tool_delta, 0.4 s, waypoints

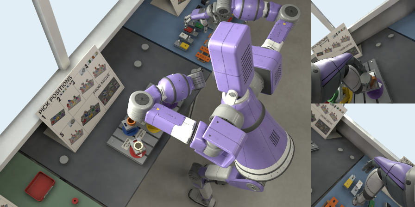R 239 1439 1179, 0 100 0, -93 0 36, 84, tips 15 -3 124, 24 96 125, 7 96 125, -10 40 66. L 112 1501 840, 0 100 2, 94 0 -35, 31, tips 16 -21 124, 25 -68 126, 6 -67 125, -10 -43 55. Base. Camera 1623, 2 89 46, 100 -2 0

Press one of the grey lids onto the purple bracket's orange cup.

R500500500t500499500m500500500r500500500 L500500507500500500486t504466488i496522492m500513496r500500500
